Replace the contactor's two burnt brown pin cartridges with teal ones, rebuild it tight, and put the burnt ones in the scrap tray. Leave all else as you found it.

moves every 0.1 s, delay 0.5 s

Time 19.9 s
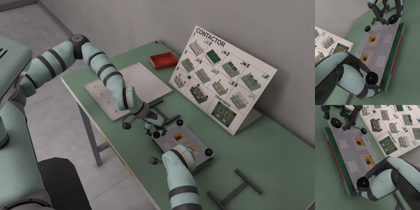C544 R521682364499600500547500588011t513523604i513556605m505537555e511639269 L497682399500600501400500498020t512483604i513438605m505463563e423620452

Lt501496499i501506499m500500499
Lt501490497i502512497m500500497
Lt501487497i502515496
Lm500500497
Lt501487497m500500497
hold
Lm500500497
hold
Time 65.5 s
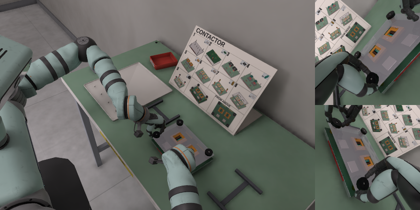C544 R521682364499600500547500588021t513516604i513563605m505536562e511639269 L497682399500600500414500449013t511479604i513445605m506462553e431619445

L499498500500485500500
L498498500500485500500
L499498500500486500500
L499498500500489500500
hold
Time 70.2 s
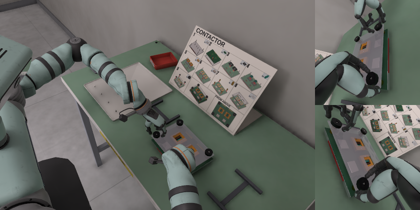C544 R521682364499600500547500588021t513516604i513563605m505536562e511639269 L497682399500600501406500534022t512485605i513437605m506464562e420625455

hold
L499499499500503500500
L498499500
hold
hold
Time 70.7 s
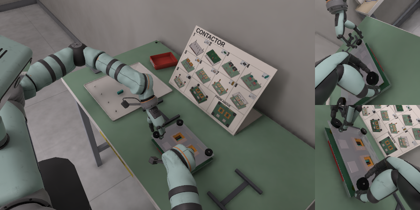C544 R521682364499600500547500588021t513516604i513563605m505536562e511639269 L497682399501600501440500580022t512485605i513437605m506464562e421631454

hold
hold
Lt500494500i500504500
hold
Li500504500
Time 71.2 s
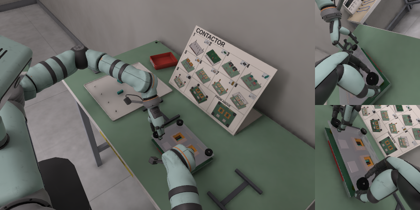C544 R521682364499600500547500588021t513516604i513563605m505536562e511639269 L497682399501600500448500586022t512485605i513437605m506464562e422633453

Lt500495500i500504500
Lt500500499i500504500
Lt500497499i500502500
Lt501493498i501506498m500500499
Lt501491498i501507498m500500497
hold
Li501507499m500500497
Lm500500497
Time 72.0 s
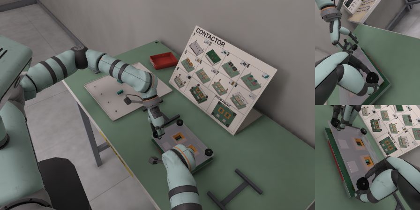C544 R521682364499600500547500588021t513516604i513563605m505536562e511639269 L497682399501600500448500586013t512479604i513442605m506464561e422633453

hold
hold
Lm500500497
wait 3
Lm500499499
hold
hold
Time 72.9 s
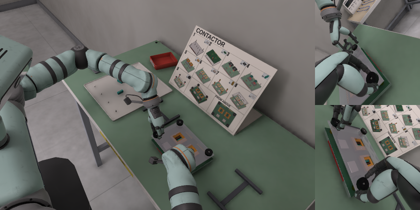C544 R521682364499600500547500588021t513516604i513563605m505536562e511639269 L497682399501600500448500586013t512478604i513442605m506463556e422633453

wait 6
L499498500500492500500
L499498500500478500500
L498498500500470500500
L498498499500467500500
L498498499500466500500
L499498499500465500500
L499498500500465500500
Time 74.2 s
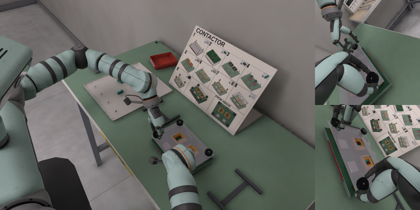C544 R521682364499600500547500588021t513516604i513563605m505536562e511639269 L497682399501600500440500580013t512478604i513442605m506462553e420630455

L499498499500465499500
L499498499500465499500
L500498500500464500500
L500498500500464500500t504492499m500500499
L499498499501464500500
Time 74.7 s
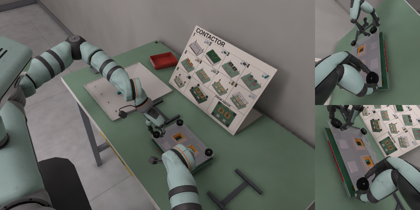C544 R521682364499600500547500588021t513516604i513563605m505536562e511639269 L497682399500600501406500534013t511478604i513443605m506462553e420622455

L499498499501465501500
L499498499501465501500
L499498500501464500500
L499498500501466500500
L499498500500471501500
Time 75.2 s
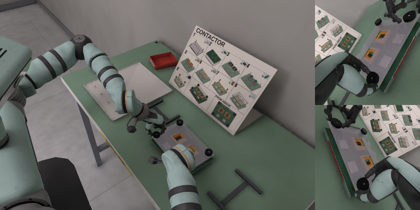C544 R521682364499600500547500588021t513516604i513563605m505536562e511639269 L497682400501600499408500461013t511479604i513444605m506462553e430618446

L499498500500474501500
L498498500500475501500
L498498500501477501500
L499497500501486500500
L499497500500495500500t502494498i500502499m500500501
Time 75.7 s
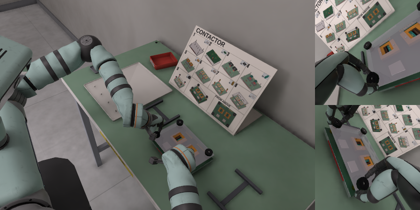C544 R521682363499600500547500588021t513516604i513563605m505536562e511639269 L497682400501600499450500413013t512478604i513444605m506462552e440610432

Lt502493498i500503499
Lt502495499
Lt502497500i500502500m500500502
Lt502496499
Lm500500502e500497497
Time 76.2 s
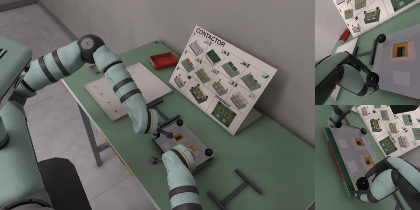C544 R521682363499600500547500588021t513516604i513563605m505536562e511639269 L497682399500600500484500401013t512478605i513444605m506462552e444603421

L499497501m500501502
Lt501496499
L498498500t501495499
Lt500496499
hold
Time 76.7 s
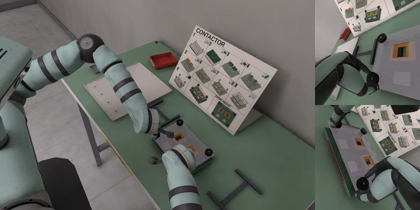C544 R521682364499600500547500588021t513516604i513563605m505536562e511639269 L497682399500600499485499401013t513478604i513443605m506463555e444602420

L498497500
L498496500
Lm500500501
hold
Li500503499
